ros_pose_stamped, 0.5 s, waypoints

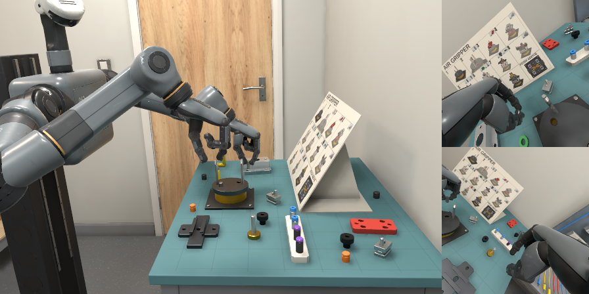R 514 -290 225, 0 0 -100, 99 17 0, 8, tips 17 29 124, 25 64 125, 6 44 75, -13 40 67. L 581 42 101, 1 0 -100, -99 -11 -1, 0, tips 16 -36 123, 24 -57 124, 6 -45 64, -14 -42 57. Base. Camera 618 -1042 467, -11 95 -28, 99 9 -6
right_pose: {position: {x: 0.5142, y: -0.2897, z: 0.2254}, orientation: {x: 0.644, y: 0.765, z: -0.001, w: 0.002}}
right_gripper: {position: 0.0084}
right_thumb: {thumb_x: 0.0169, thumb_y: 0.0290, thumb_z: 0.1238}
right_index: {index_x: 0.0250, index_y: 0.0639, index_z: 0.1254}
right_middle: {middle_x: 0.0056, middle_y: 0.0438, middle_z: 0.0750}
right_ring: {ring_x: -0.0131, ring_y: 0.0404, ring_z: 0.0668}
left_pose: {position: {x: 0.5809, y: 0.0424, z: 0.1012}, orientation: {x: -0.745, y: 0.667, z: -0.005, w: 0.003}}
left_gripper: {position: 0.0000}
left_thumb: {thumb_x: 0.0156, thumb_y: -0.0359, thumb_z: 0.1225}
left_index: {index_x: 0.0244, index_y: -0.0566, index_z: 0.1242}
left_middle: {middle_x: 0.0056, middle_y: -0.0448, middle_z: 0.0637}
left_ring: {ring_x: -0.0135, ring_y: -0.0424, ring_z: 0.0566}
base: {forward: 0.0000, left: 0.0000, turn_left: 0.000}

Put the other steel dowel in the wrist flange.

right_pose: {position: {x: 0.5147, y: -0.2913, z: 0.2246}, orientation: {x: 0.644, y: 0.765, z: -0.001, w: 0.002}}
right_gripper: {position: 0.0089}
right_thumb: {thumb_x: 0.0170, thumb_y: 0.0288, thumb_z: 0.1239}
right_index: {index_x: 0.0256, index_y: 0.0639, index_z: 0.1254}
right_middle: {middle_x: 0.0056, middle_y: 0.0438, middle_z: 0.0751}
right_ring: {ring_x: -0.0133, ring_y: 0.0403, ring_z: 0.0663}
left_pose: {position: {x: 0.5510, y: -0.0119, z: 0.0928}, orientation: {x: -0.766, y: 0.642, z: -0.003, w: 0.004}}
left_thumb: {thumb_x: 0.0199, thumb_y: -0.0480, thumb_z: 0.1184}
left_index: {index_x: 0.0234, index_y: -0.0435, index_z: 0.1189}
left_middle: {middle_x: 0.0056, middle_y: -0.0449, middle_z: 0.0637}
left_ring: {ring_x: -0.0134, ring_y: -0.0424, ring_z: 0.0565}
base: {forward: 0.0000, left: 0.0000, turn_left: -0.001}
